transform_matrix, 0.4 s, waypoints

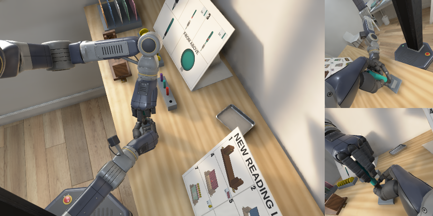R 404 269 849, -7 94 -34, 100 7 0, 3, tips 16 34 124, 16 59 126, 6 45 63, -10 43 56, -22 42 51. L 404 273 903, 0 0 -100, 32 95 0, 10, tips 15 -35 123, 23 -59 124, 6 -61 125, -10 -40 64, -21 -39 58. Base. Camera 484 -205 1666, -1 54 -84, 100 -7 -6
right matrix: -0.023 0.997 -0.068 0.404 0.342 0.072 0.937 0.269 0.939 -0.002 -0.343 0.849; gripper: 0.003; thumb: 0.016 0.034 0.124; index: 0.016 0.059 0.126; middle: 0.006 0.045 0.063; ring: -0.010 0.043 0.056; little: -0.022 0.042 0.051
left matrix: -0.947 0.320 -0.003 0.404 0.320 0.947 -0.001 0.273 0.003 -0.002 -1.000 0.903; gripper: 0.010; thumb: 0.015 -0.035 0.123; index: 0.023 -0.059 0.124; middle: 0.006 -0.061 0.125; ring: -0.010 -0.040 0.064; little: -0.021 -0.039 0.058
base: 0.000 0.000 0.000

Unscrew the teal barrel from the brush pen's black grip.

right matrix: -0.021 0.997 -0.068 0.404 0.344 0.072 0.936 0.269 0.939 -0.003 -0.344 0.848; gripper: 0.000; thumb: 0.019 0.063 0.112; index: 0.022 0.029 0.111; ring: -0.010 0.043 0.055; little: -0.021 0.041 0.051
left matrix: -0.963 -0.271 -0.002 0.404 -0.271 0.963 0.004 0.273 0.001 0.004 -1.000 0.902; gripper: 0.000; thumb: 0.018 -0.057 0.115; index: 0.021 -0.048 0.120; middle: 0.006 -0.049 0.120; ring: -0.010 -0.040 0.060; little: -0.020 -0.040 0.054
